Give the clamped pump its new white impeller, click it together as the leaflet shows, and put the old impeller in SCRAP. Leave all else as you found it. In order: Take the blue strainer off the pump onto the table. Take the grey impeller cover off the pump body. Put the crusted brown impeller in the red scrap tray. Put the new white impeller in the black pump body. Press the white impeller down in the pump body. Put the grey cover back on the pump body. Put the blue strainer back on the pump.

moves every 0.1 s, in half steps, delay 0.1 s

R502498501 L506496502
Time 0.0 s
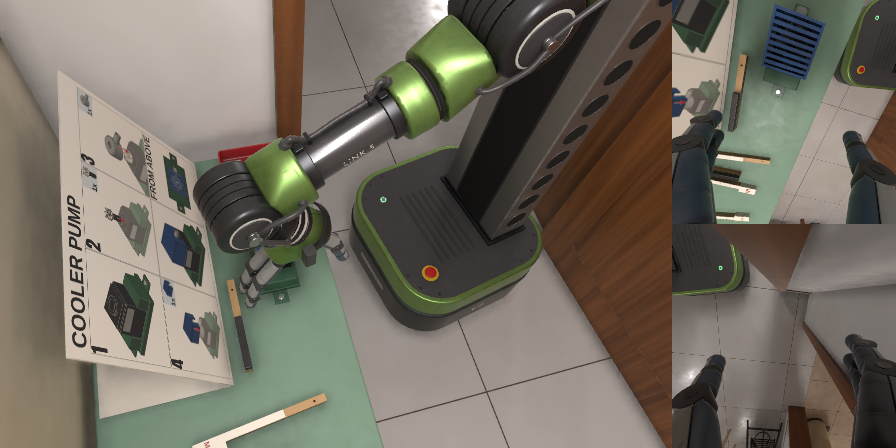C559 R468704491500600500411500454126t500425646i512574647m488574647e533618497 L499678336500600500589500546126t500575645i512426647m488426647e551586367

L504496501500504500500
L504496501500510500500
L503496503500518500500
L505496504500522500500
L504496506500524500500
L504494506499526502500
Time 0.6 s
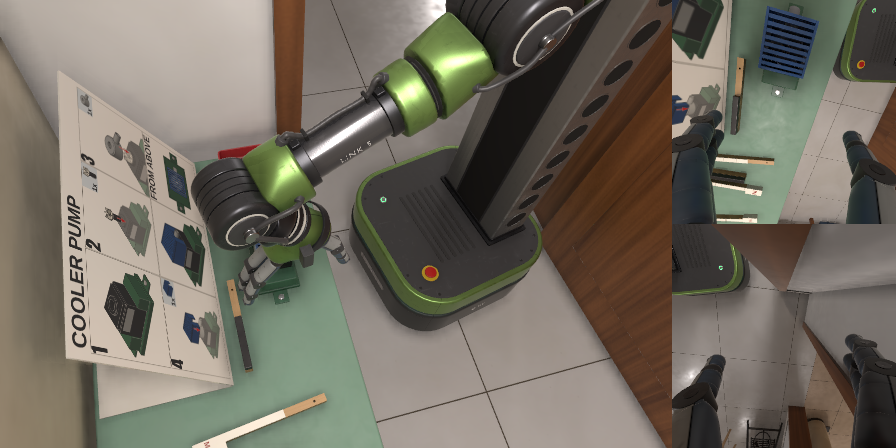C559 R468704491500600500411500454126t500425646i512574647m488574647e533618497 L498678336501600500594499535126t500575645i512426647m488426647e551587368

L504494506500528500500
L504494506500528500500
L502494505500530500500
L502494507500530500500
L501494509500532500500
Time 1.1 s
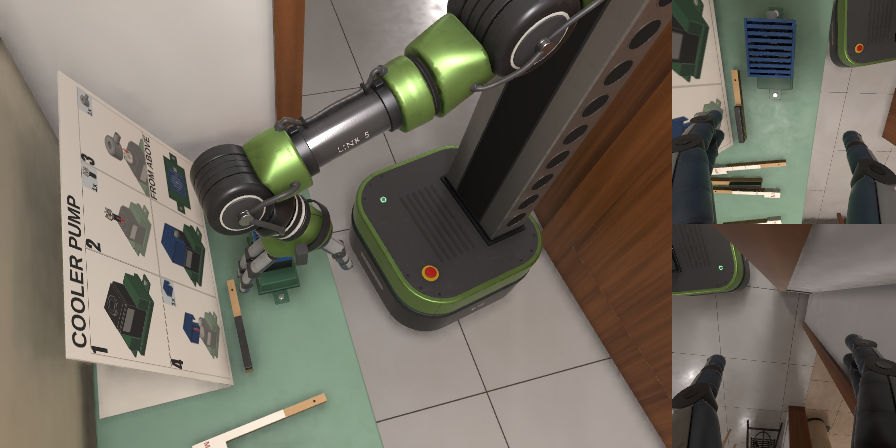C559 R468704491500600500411500454126t500425646i512574647m488574647e533618497 L498677337500600500599500514126t500575645i512426647m488426647e553591372

L500492511500532500500
L500492511500534500500
L502490511500534500500
L500488511499536502500
L502488511497536501500
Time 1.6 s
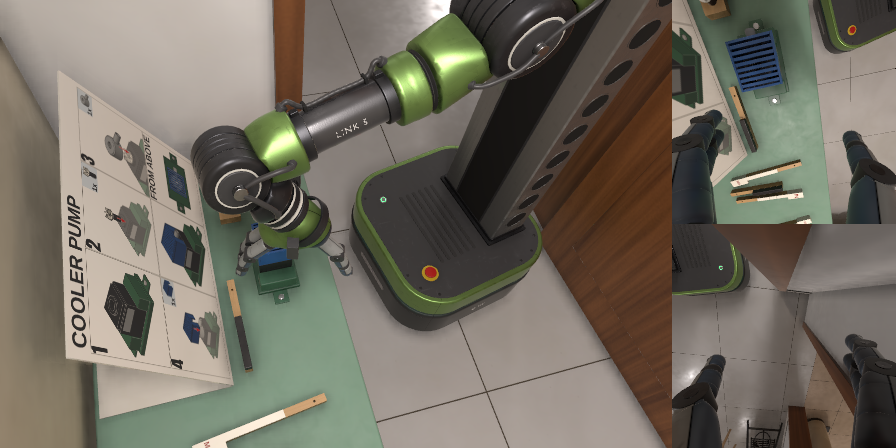C559 R468704491500600500411500454126t500425646i512574647m488574647e533618497 L498676338500600501600500491126t500575645i512426647m488426647e556596376

L500488511498536499500
L500490513500536500500
L495488513500536500500
L497486514500536500500t500499500i500501500m500501500
L495482513500536500500
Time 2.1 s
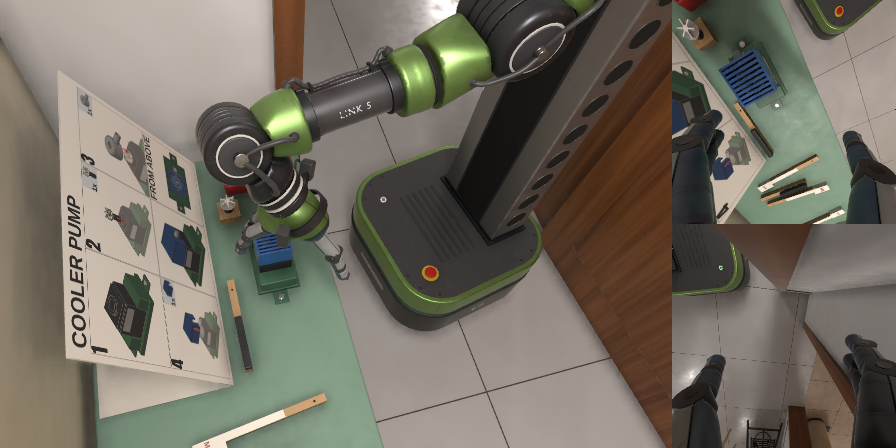C559 R468704491500600500411500454126t500425646i512574647m488574647e533618497 L497674341500600500594500465126t500575645i512426647m488426647e559600381

L497482514500536500500
L496480516500538500500t500497501i500502501m500502501
L496478518500538500500t500492503i500506502m500506502
L496476518500536500500t500496501i500503501m500503501
L495474519499534502500t500489503i500509502m500509502
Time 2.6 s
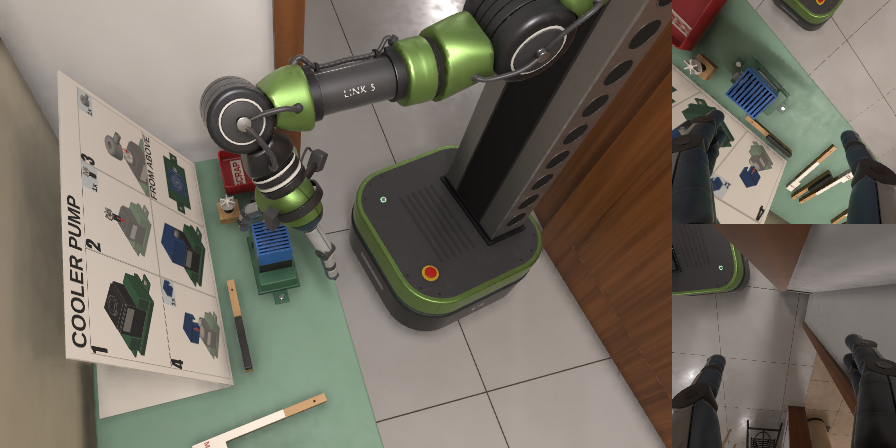C559 R468704491500600500411500454126t500425646i512574647m488574647e533618497 L495670344500600500580500440123t500570647i512430648m488430648e562604385

L494474521499534502500t500502499i500499499m500499499
L494472521500534500500t500491502i500507502m500507502
L492472521500534500500t500504497i500498498m500498498
L492470521500534500500t500493501i500505501m500505501
L492470521500532500500t500504497i500498498m500498498
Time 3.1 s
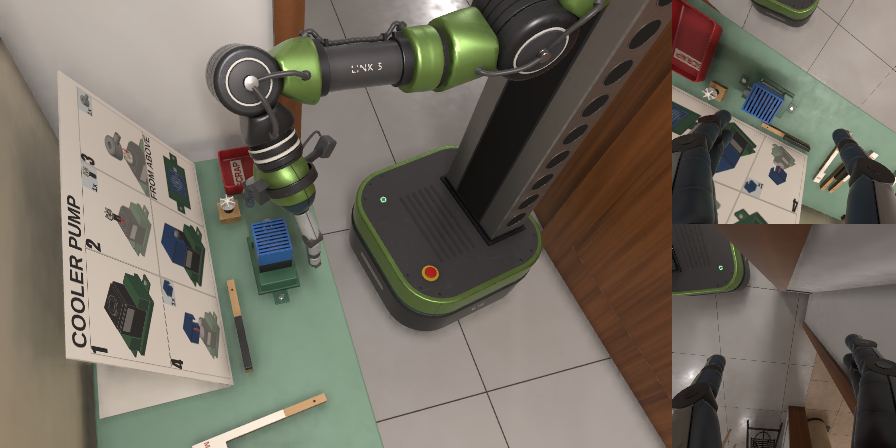C559 R468704491500600500411500454126t500425646i512574647m488574647e533618497 L493664349500600500561500420113t500565647i512435648m488435648e566608389

L492470521500530500500t500496500i500503500m500503500
L492472521500528500500t500488501i500509501m500509501
L492472521500528500500t500497500i500501500m500501500
L491472520500528500500t500491501i500507501m500507501
L492472521500526500500t500507498i500495498m500495498
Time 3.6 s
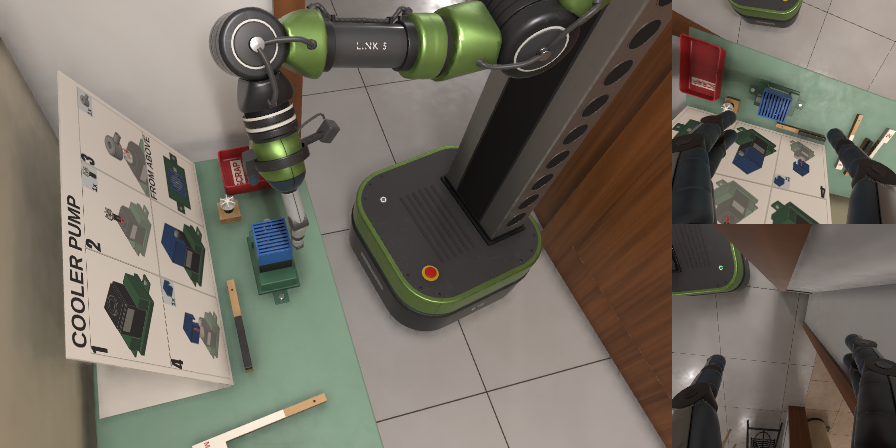C559 R468704491500600500411500454126t500425646i512574647m488574647e533618497 L491658353500600500544500410100t500557648i512440648m488440648e567609392

L493476519500524500500t500504499i500497499m500497499
L494476515499522502500t500508498i500496498m500496498
L496482511499516502500
hold
L501496503500504500500
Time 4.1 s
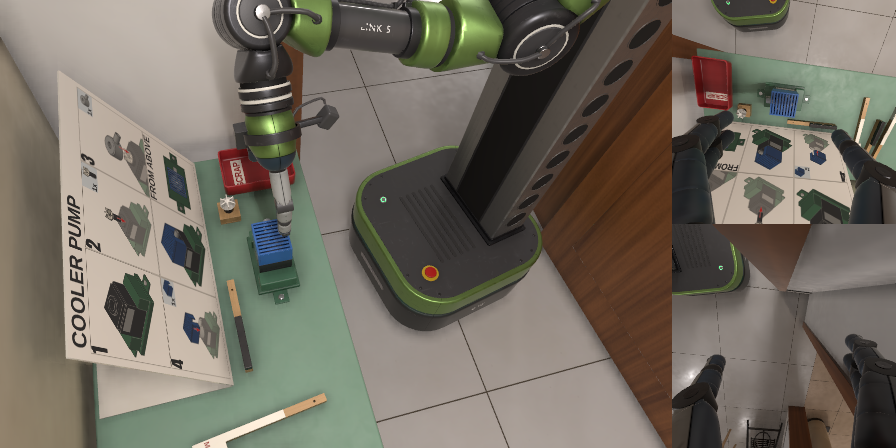C559 R468704491500600500411500454126t500425646i512574647m488574647e533618497 L489653356500600499529500404109t500563646i512437647m488437647e568610393

hold
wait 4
L504498500
hold
L504498500
hold
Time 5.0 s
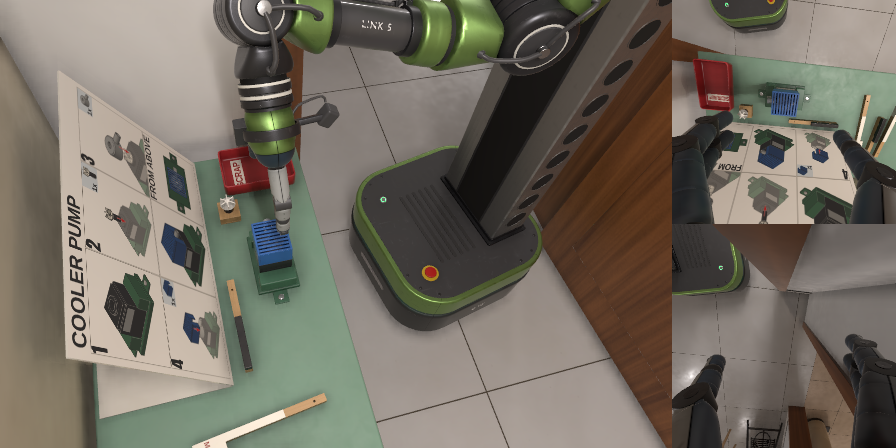C559 R468704491500600500411500454126t500425646i512574647m488574647e533618497 L489653357500600500528500404109t500564646i512437647m488437647e568610393

hold
R503500499
R503508499e496508499 L504508501e496508499
R502524501e496524499 L504524501e496524499
R502542501e496540499 L502544501e496540499
R502558501e492548499 L503558499e496548499
R500562500e490548498 L501562498e498550499
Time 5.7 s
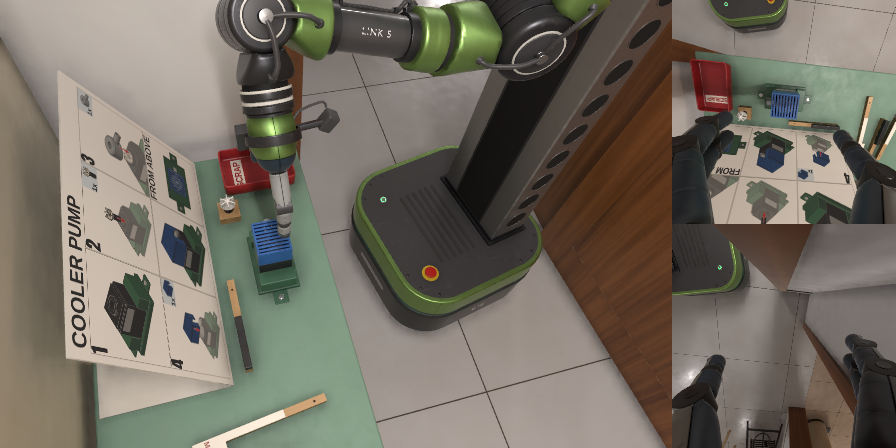C559 R469709491500600500411500454126t500425646i512574647m488574647e532624497 L490658357500600500528500404109t500564646i512437647m488437647e568616394

R503556499e494550498 L503556499e498550499
R503550499e496550499 L502550501e496550499
R503548499e498552499 L504548501e496550499
R502550501e496552499 L504550501e496550499
R502544501e500552500 L503544499e496550499
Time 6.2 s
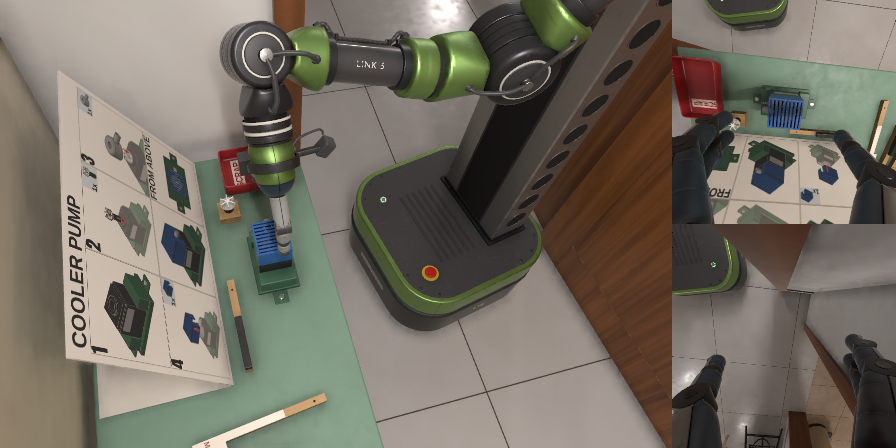C559 R468722491500600500411500454126t500425646i512574647m488574647e532635497 L490670357500600500528500404109t500564646i512437647m488437647e568627394

R502530501e502546501 L503530499e494542498
hold
L502502501
hold
hold
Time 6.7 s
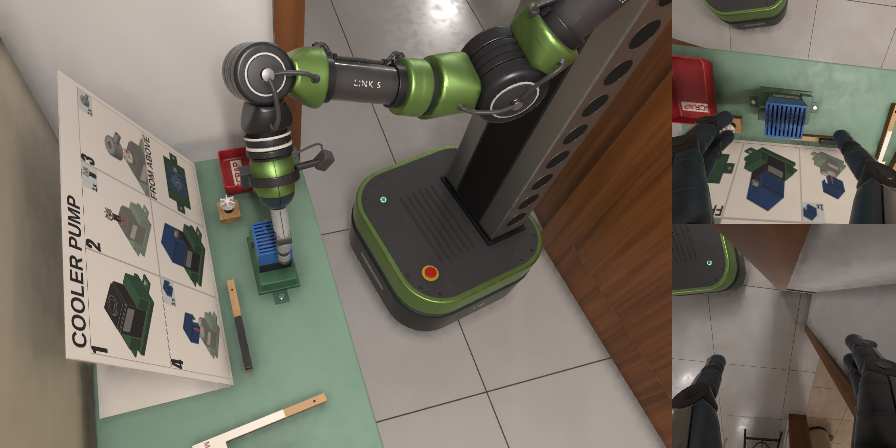C559 R468727491500600500411500454126t500425646i512574647m488574647e533641497 L489675357500600499528500404109t500564646i512437647m488437647e568633394

hold
hold
L501508498t500498500i500502500m500502500
L499516497t500488502i500509502m500509502
L498524495500502500500t500496500i500505500m500505500
L495526496t500497500i500504500m500504500
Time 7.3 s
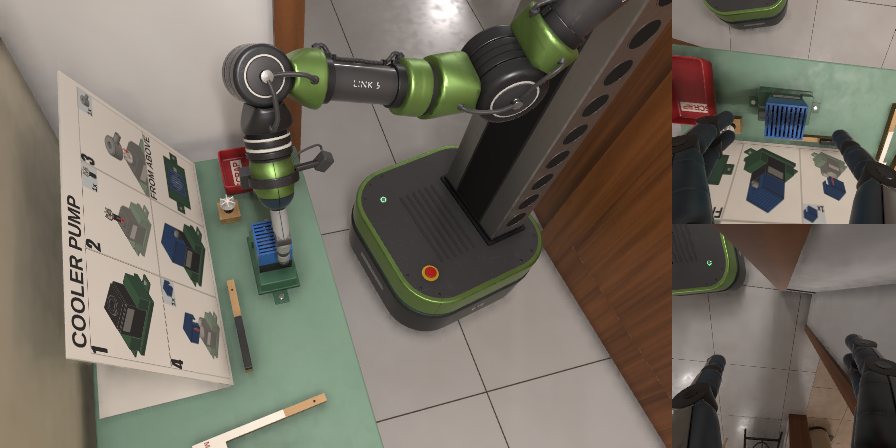C559 R468727491500600500411500454126t500425646i512574647m488574647e533641497 L489677356500600500528499404100t500558647i512441647m488441647e568633393

L497528497t500499499i500502499m500502499
L498530499500502500500t500494499i500503499m500503499
L500530500t500492500i500504500m500504500
L502530501t500494500i500505500m500505500
L503526499t500496500i500505500m500505500
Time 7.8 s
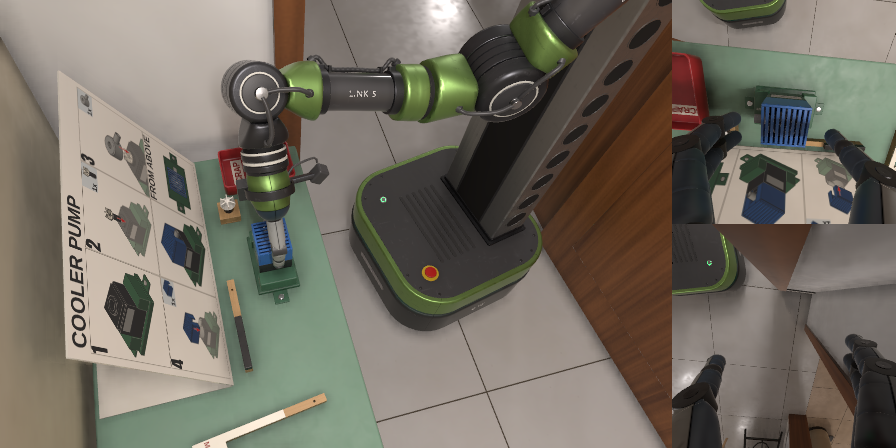C559 R468727491500600500411500454126t500425646i512574647m488574647e533641497 L488684356500600500526499403086t500551646i512447647m488447647e568632393

L503522499t500496500i500505500m500505500
L503514499i500505500m500505500
Lt500493499i500506500m500506500
Lt500499500i500502500m500502500
Lt500491499i500507500m500507500
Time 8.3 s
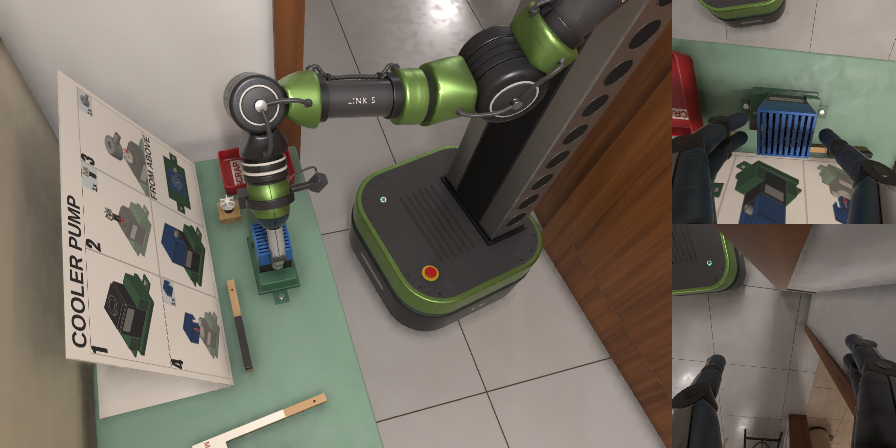C559 R468727491500600500411500454126t500425646i512574647m488574647e533641497 L488687356500600500526499403073t500545645i512454647m488454647e568632393

Lt500502500i500499500m500499500
Lt500496500i500504500m500504500
Lt500491500i500510500m500510500
Lt500488500i500512500m500512500
Lt500488500i500512500m500512500
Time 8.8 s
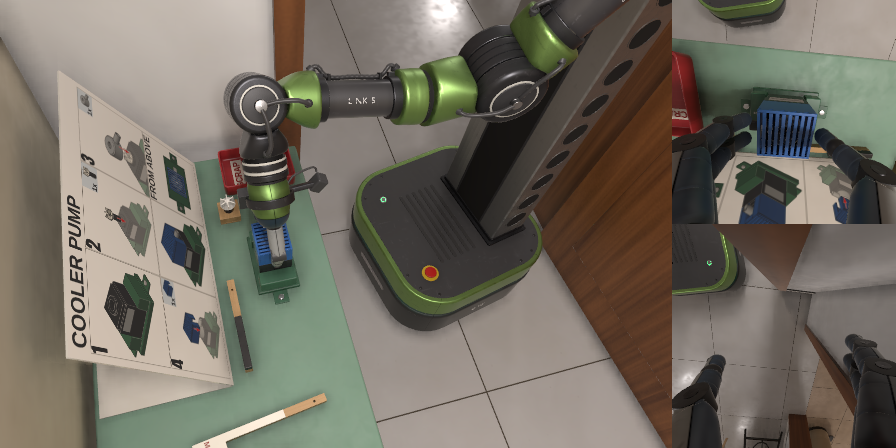C559 R468727491500600500411500454126t500425646i512574647m488574647e533641497 L488687356500600499526499403060t500538645i512461647m488461647e568632393

Lt500498500i500501500m500501500
Lt500486496i500508498m500508498
Lt500474492i500517496m500517496
Lt500469489i500522494m500522494
hold
Lt500468489i500525493m500525493
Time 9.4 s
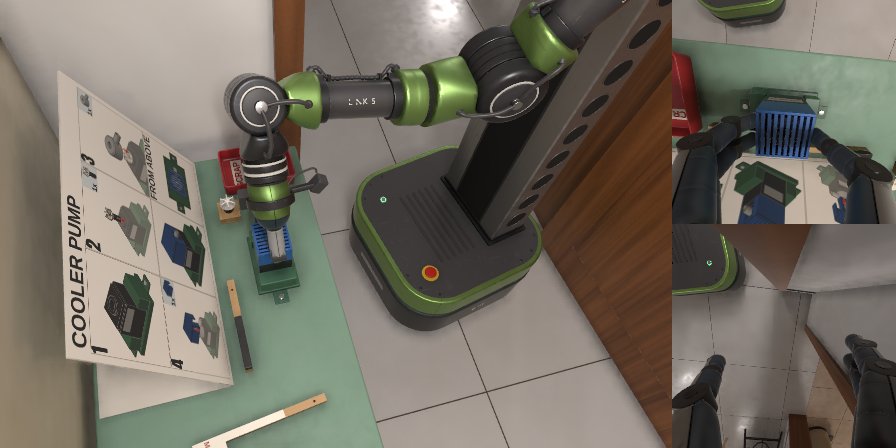C559 R468727491500600500411500454126t500425646i512574647m488574647e533641497 L488688356500600500526500403051t500534644i512465646m488465646e568632393

Lt500469490
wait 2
L502496501
L502494501
L502490501
L502486501
L502484501
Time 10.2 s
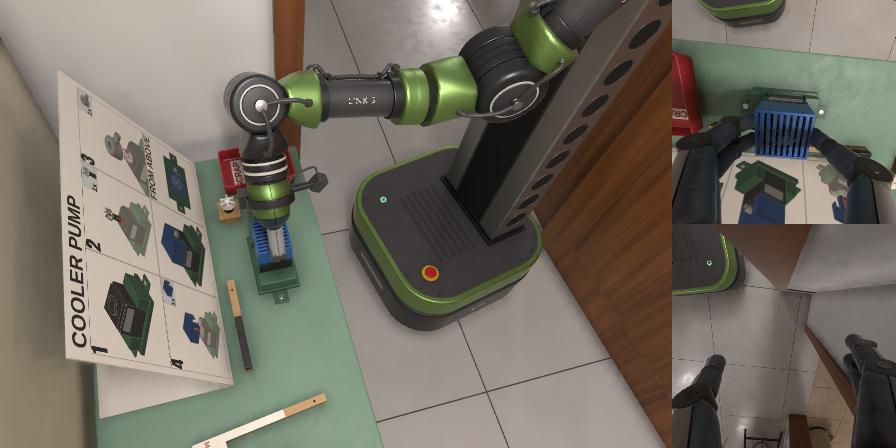C559 R468727491500600500411500454126t500425646i512574647m488574647e533641497 L488687356500600499526499403051t500534644i512465646m488465646e568632393

L502484501
L504484500
L504482500
L504480500
L502480501
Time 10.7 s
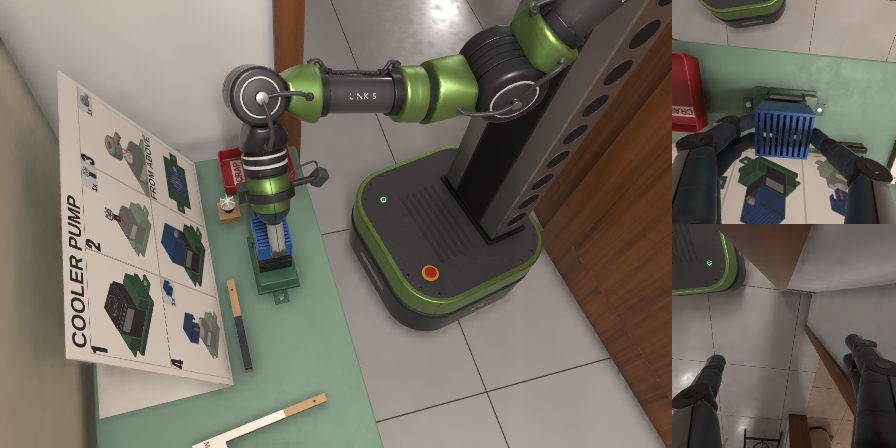C559 R468727491500600500411500454126t500425646i512574647m488574647e533641497 L488683356500600499526499403051t500534644i512465646m488465646e568633393

L502480501
L502482501
L503482499
L503484499
L503484499
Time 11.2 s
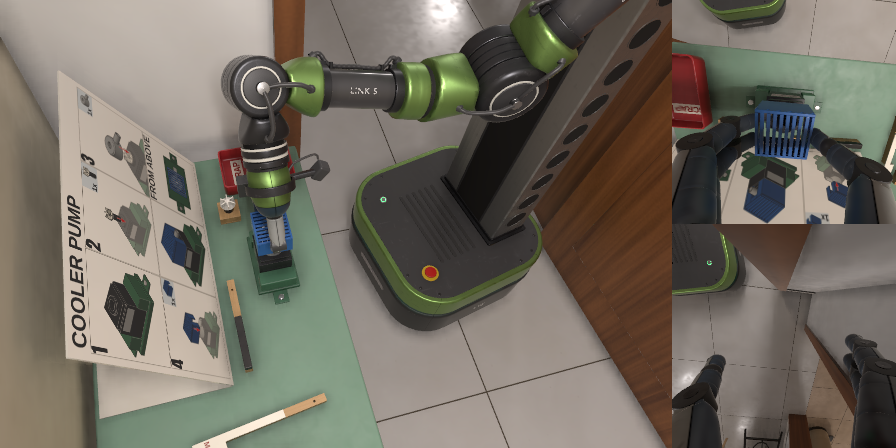C559 R468727491500600500411500454126t500425646i512574647m488574647e533641497 L488679356500600499526499403051t500534644i512465646m488465646e568632393

L503484499
L502486501
L503486499
hold
hold
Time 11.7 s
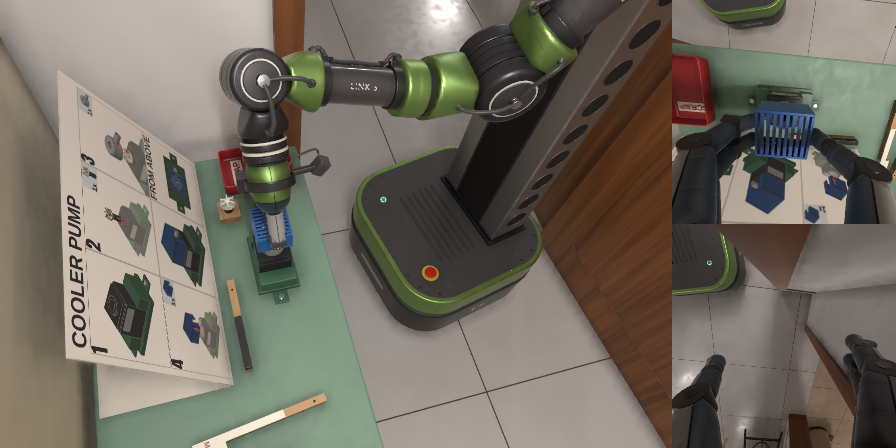C559 R468727491500600500411500454126t500425646i512574647m488574647e533641497 L488677356500600499526499403051t500534644i512465646m488465646e567632393

hold
L506498485
L508498467
L510498448
L511500440
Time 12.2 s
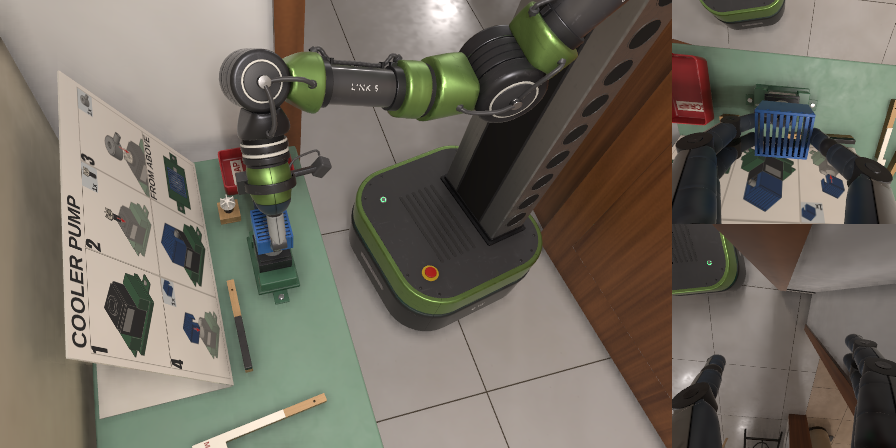C559 R468727491500600500411500454126t500425646i512574647m488574647e533641497 L489676352501600500526499403051t500534644i512465646m488465646e567632391

L511502436
L512502432
L511504429
L509506429
L508514426
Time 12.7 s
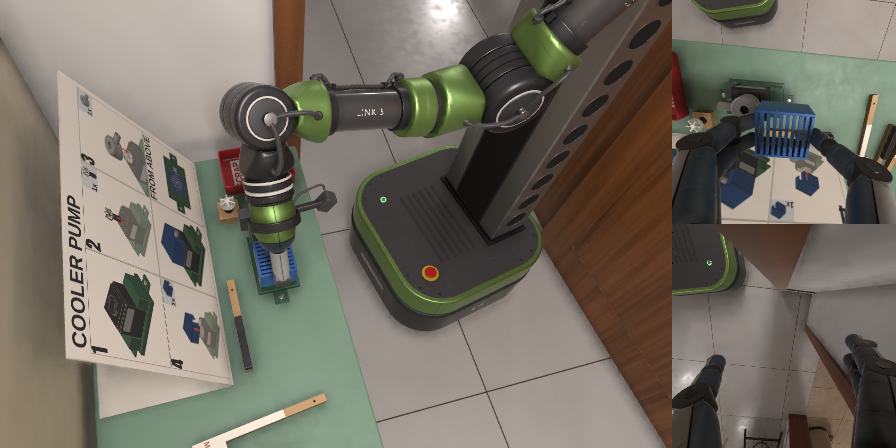C559 R468727491500600500411500454126t500425646i512574647m488574647e533641497 L491677338500600500526500403051t500534644i512465646m488465646e567630385

L508524426
L507536428
L508546433
L507550441499500502500
L505552453
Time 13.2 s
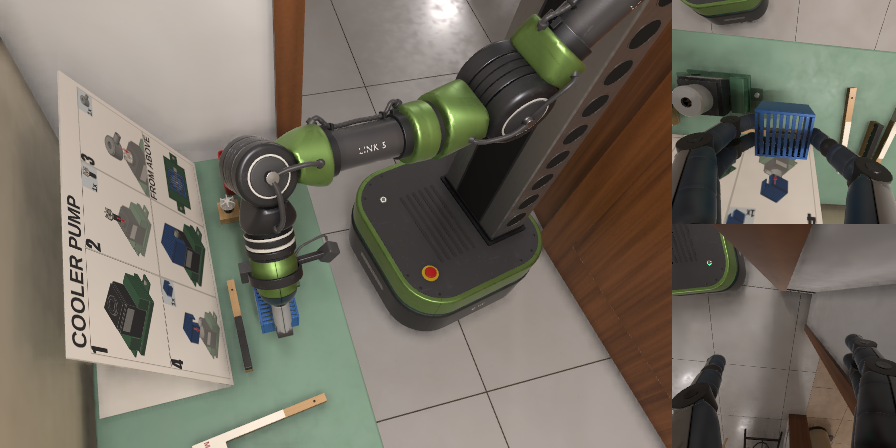C559 R468727491500600500411500454126t500425646i512574647m488574647e533641497 L492684323501600500526500403051t500534644i512465646m488465646e565626378

L505552463
L503550475
L504550482
L504546489
L504530495
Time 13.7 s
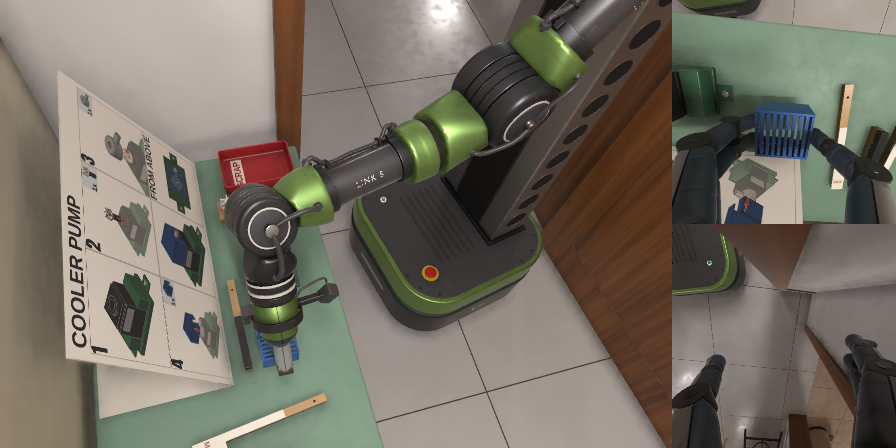C559 R468727491500600500411500454126t500425646i512574647m488574647e533641497 L492696316500600500526500403051t500534644i512465646m488465646e562623374

L503514499
hold
hold
hold
L502500501
L503504499
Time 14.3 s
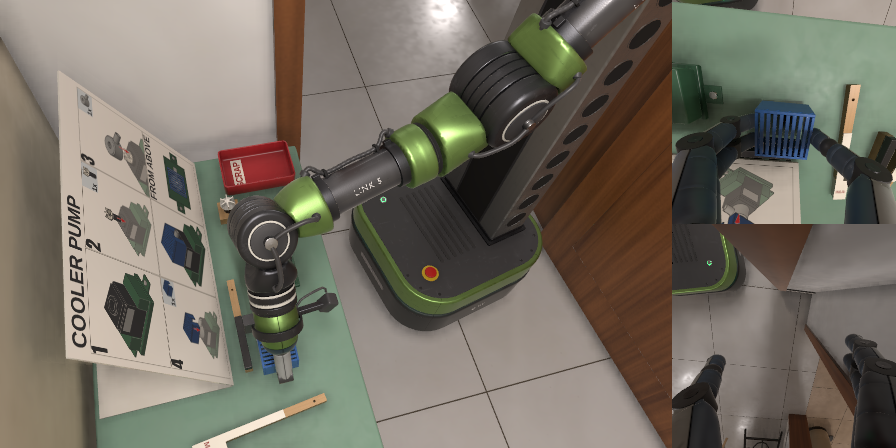C559 R469727491500600500411500454126t500425646i512574647m488574647e533641497 L492699315500600500526500403051t500534644i512465646m488465646e562622374

L503508499
L502508501
L504506501
L503506503
hold
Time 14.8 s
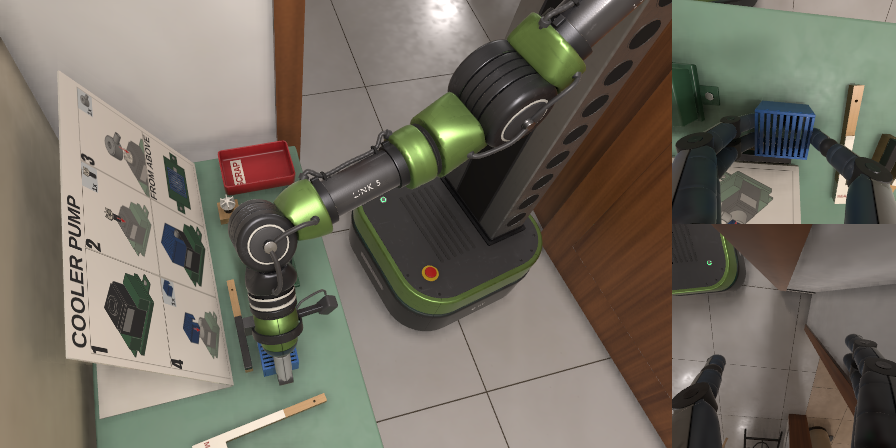C559 R468727491500600500411500454126t500425646i512574647m488574647e533641497 L493701315500600500526500403051t500534644i512465646m488465646e561622373

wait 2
Lt500477494i500520496m500520496
Lt500492499i500507499m500507499
Lt500501500i500499500m500499500
Lt500502500i500498500m500498500
Lt500503500i500497500m500497500
Lt500503500i500496500m500496500
Lt500510500i500491500m500491500
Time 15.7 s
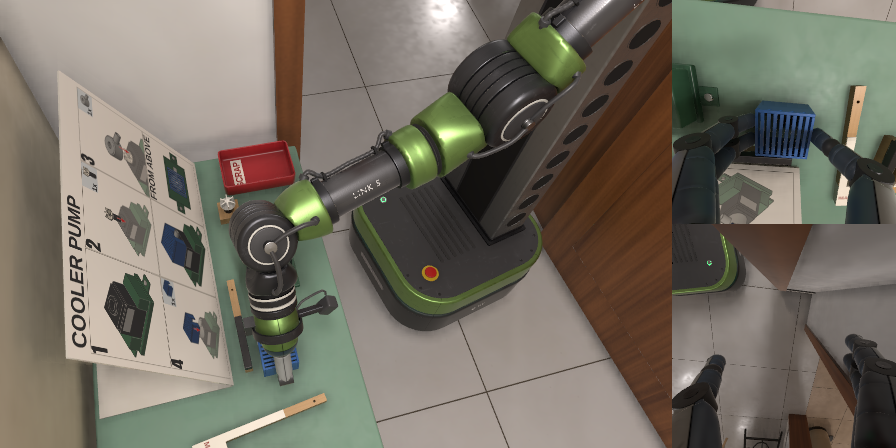C559 R468727491500600500411500454126t500425646i512574647m488574647e533641497 L493701315500600500526500403058t500538645i512462646m488462646e561622373

Li500493500m500493500
Lt500506501
hold
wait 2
L504480501
L504462501
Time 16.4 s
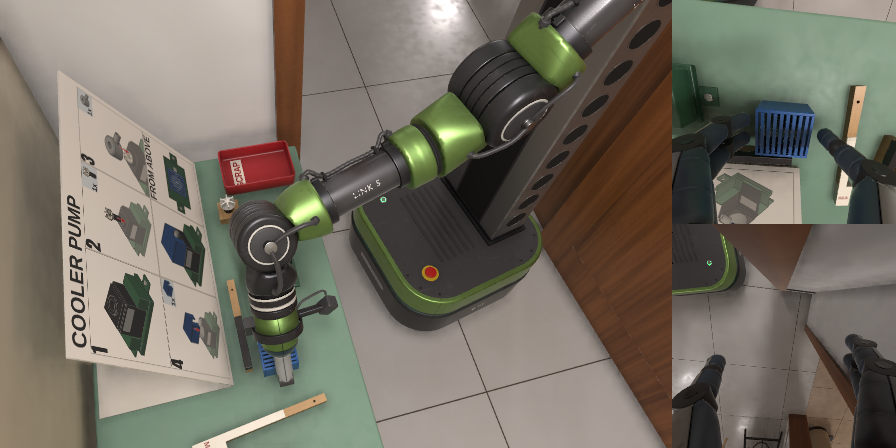C559 R468727491500600500411500454126t500425646i512574647m488574647e533641497 L493701315500600500526500403073t500546646i512455646m488455646e561622374

L504446501
L503444503i500501500m500501500
L501444515
L499444532
L497448554t500495500i500504500m500504500
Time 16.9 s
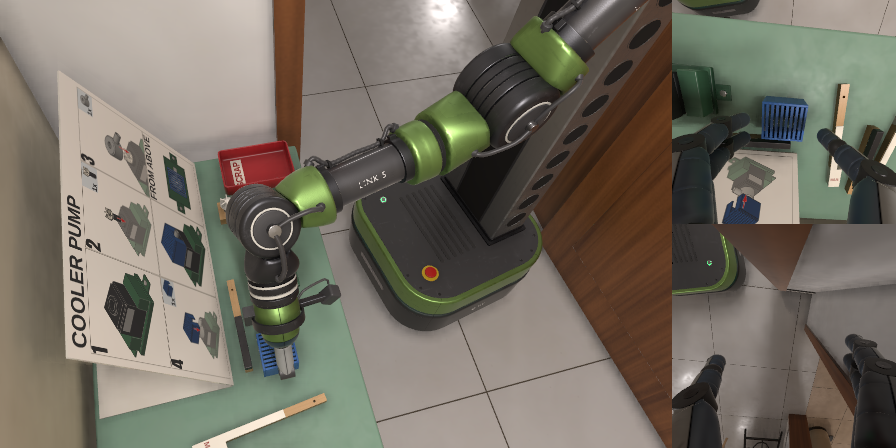C559 R469727491500600500411500454126t500425646i512574647m488574647e533641497 L493690317500600499526500403073t500546646i512456646m488456646e564625376

L498452570t500498500i500502500m500502500
L497462578t500493499i500506500m500506500
L499472578t500499500i500501500m500501500
L496482575
L494488574i500499500
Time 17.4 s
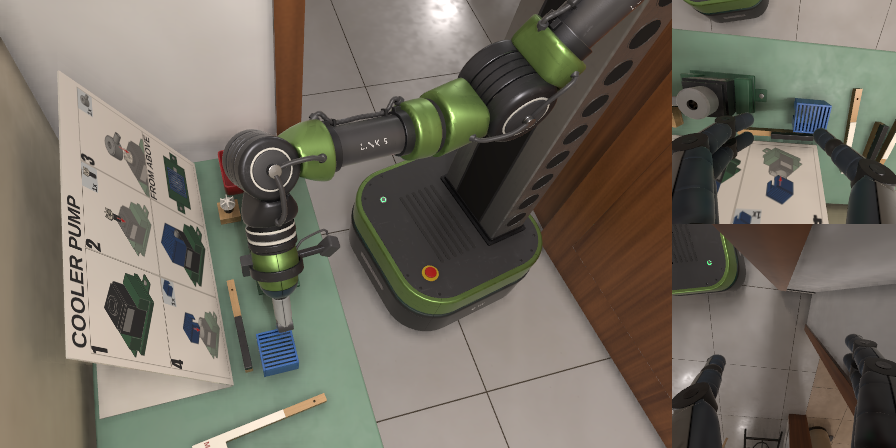C559 R469727491500600500411500454126t500425646i512574647m488574647e533641497 L492682331500600499526499403064t500541645i512460646m488460646e567630384

L492490574
L494494574t500499500i500501500m500501500
L495496571t500495499i500503500m500504500
L493496566t500499500i500501500m500501500
L492496561t500494499i500505500m500505500
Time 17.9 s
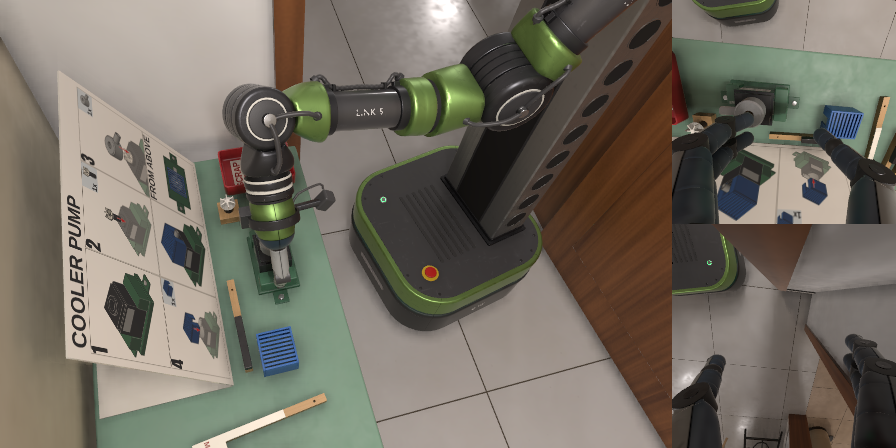C559 R468727491500600500411500454126t500425646i512574647m488574647e533641497 L490680348500600499526499403061t500539645i512461646m488461646e568632390

L493496555t500501500i500501500m500500501
L497498537m500499500
Li500499500m500498500
Li500499500
hold
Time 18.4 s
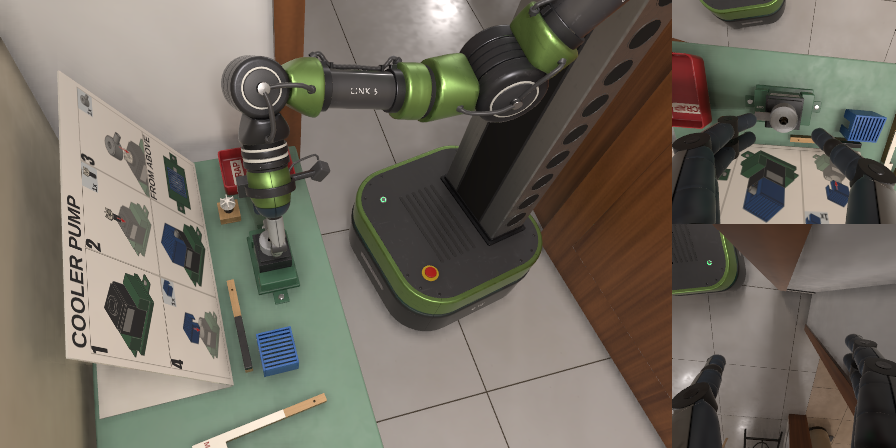C559 R468727491500600500411500454126t500425646i512574647m488574647e533641497 L488680356500600499526499403061t500540645i512462646m488461647e568632393

hold
L503498499500506500500
L503500499500514500500
L503500499500522500500
L503502499500524500500m500501500
L503500499500526500500
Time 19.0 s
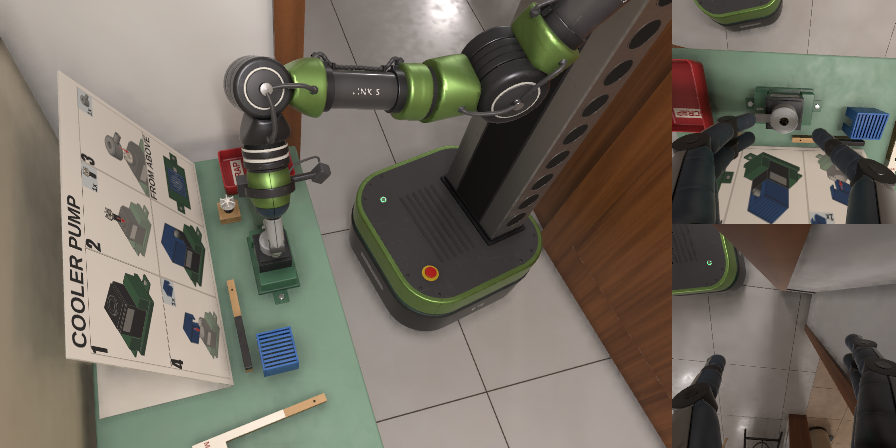C559 R468727491500600500411500454126t500425646i512574647m488574647e533641497 L488680356500600500518500402061t500540645i512462646m488461647e569633393

L502502501500528500500
L502502501500530500500
L502502501499532502500
L503502499501534503500
L503504499502534501500
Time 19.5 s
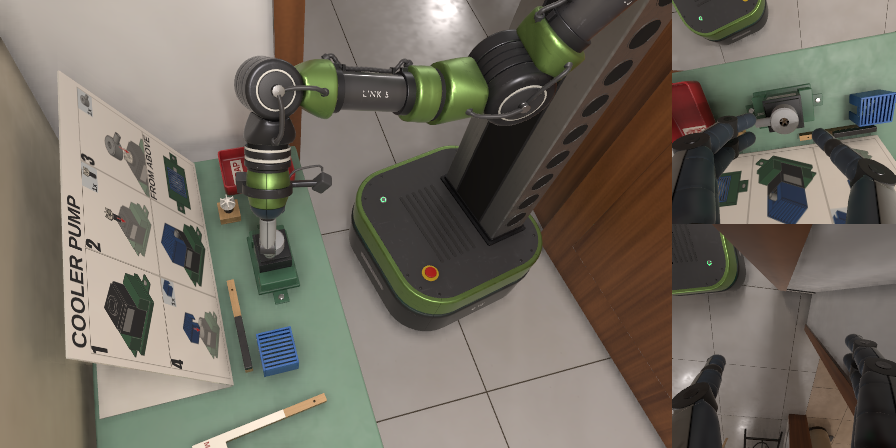C559 R468727491500600500411500454126t500425646i512574647m488574647e533641497 L488681356500600499496499400061t500540645i512462646m488461647e573636394

L503504499500534500500
L502502501500534500500t500499500i500501500m500501500
L502502501499536502500
L502504501499536502500
L503504499499536502500
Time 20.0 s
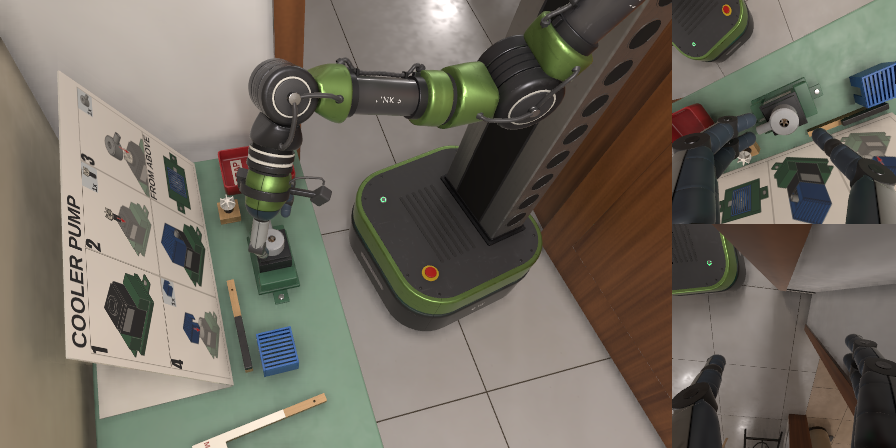C559 R468727491500600500411500454126t500425646i512574647m488574647e533641497 L488682356500600500468500405060t500539645i512462646m488462647e577638394

L503504499500536500500t500499500m500501500
L503504499500536500500
L502502501500536500500
L502502501500534500500
L502504501500534500500
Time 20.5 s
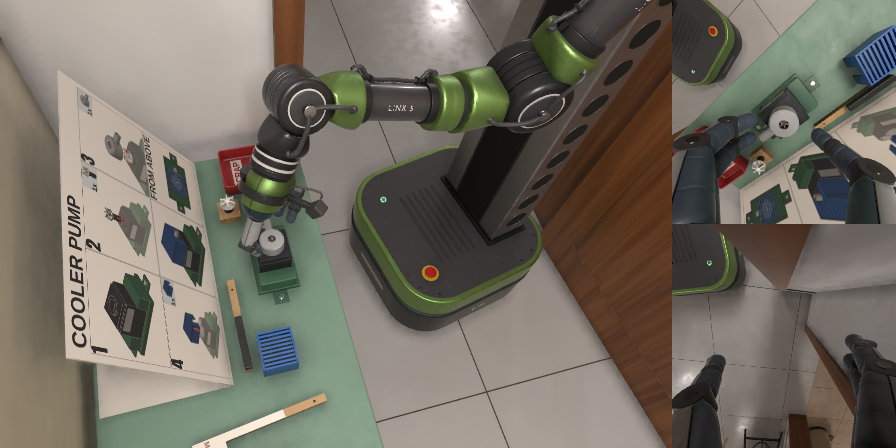C559 R468727491500600500411500454126t500425646i512574647m488574647e533641497 L488683356500600500446500416059t500539645i512462646m488462647e580639394

L503504499502532501500
L503502499501530503500
L503500499501528503500
L503500499499526502500
L503502499500524500500
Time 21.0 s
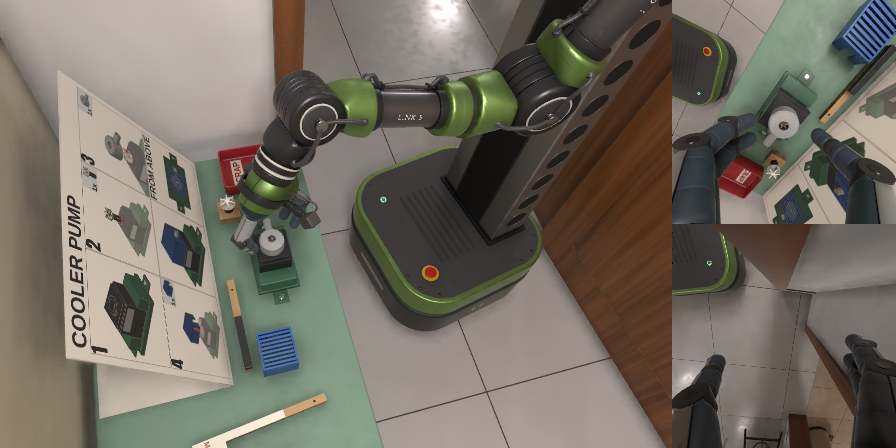C559 R468727491500600500411500454126t500425646i512574647m488574647e533641497 L488684356500600500427500432059t500538645i512462646m488462647e583640394

L503502499500520500500
L502502501500514500500
L502500501
hold
hold
